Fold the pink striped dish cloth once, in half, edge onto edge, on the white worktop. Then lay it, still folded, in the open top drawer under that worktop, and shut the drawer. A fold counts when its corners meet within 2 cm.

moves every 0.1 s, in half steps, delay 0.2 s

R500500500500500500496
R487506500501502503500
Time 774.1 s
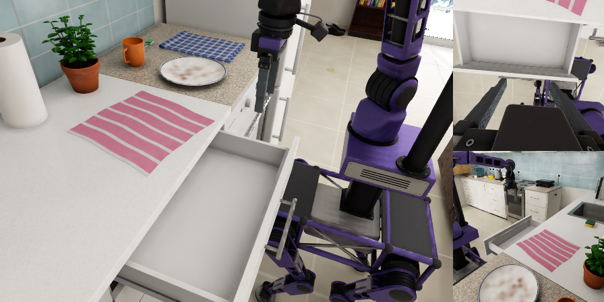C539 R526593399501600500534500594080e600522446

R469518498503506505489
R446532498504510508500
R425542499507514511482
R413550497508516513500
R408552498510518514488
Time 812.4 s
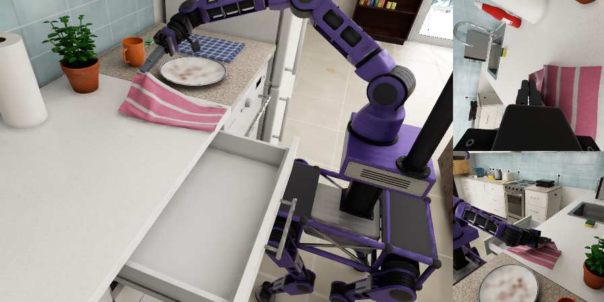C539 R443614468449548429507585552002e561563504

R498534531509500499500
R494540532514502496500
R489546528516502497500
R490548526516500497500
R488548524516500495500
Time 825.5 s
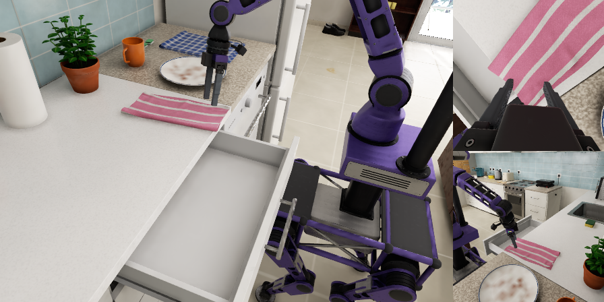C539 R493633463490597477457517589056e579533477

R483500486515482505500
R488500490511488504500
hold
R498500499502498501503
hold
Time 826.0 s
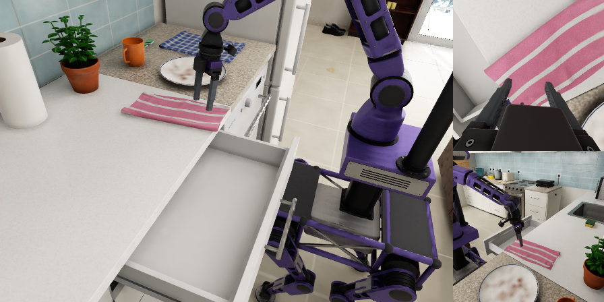C539 R488633458489599491440501580062e576534472

hold
hold
hold
R499512497500502500500
R497534497501506498500
R495546496
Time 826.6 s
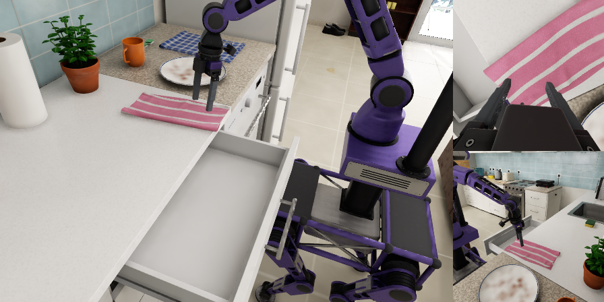C539 R488633458488599492440500580065e576534472

R497544497500502500500
R500530500
R502516501
R500508500500500500497
R500506500500500500496
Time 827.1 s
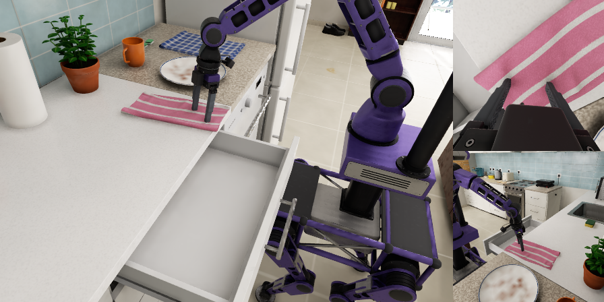C539 R487643458489599492442500581065e571537472

R499504502
R499502502502500501503
hold
hold
hold
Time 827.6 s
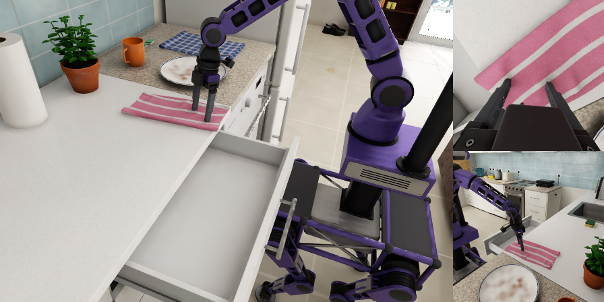C539 R487643458489599492442500581064e571537472

hold
R503502497500502500500
R506502489500504500500
R508502482500508500500
R510502476500512500500
R510502474500512500500
R509502478500510500500
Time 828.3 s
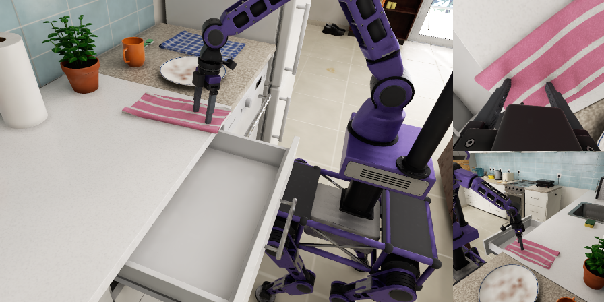C539 R488643455489599492446500584064e572536471

R507502485
hold
hold
hold
hold
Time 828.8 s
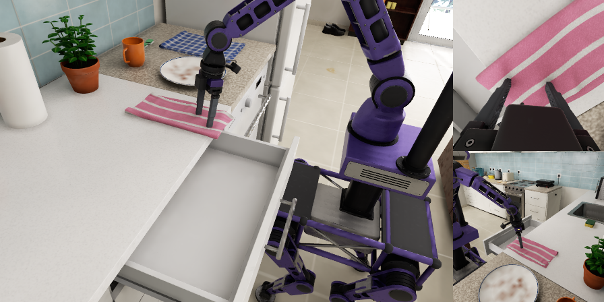C539 R490643451488599493451500587064e573535468

R505480497503498503500
R510462495508496507500
R517462493515492513500
R521474494522490517500
R525480493525488521500
R528484490525486521503
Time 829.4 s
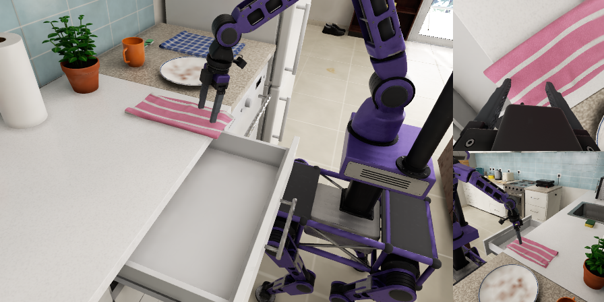C539 R493636450481598500447490584064e579531465

R530488493525486521500
R528488490527488521500
R526492491527488521500
R523496493525486521500
R521502494525486521500
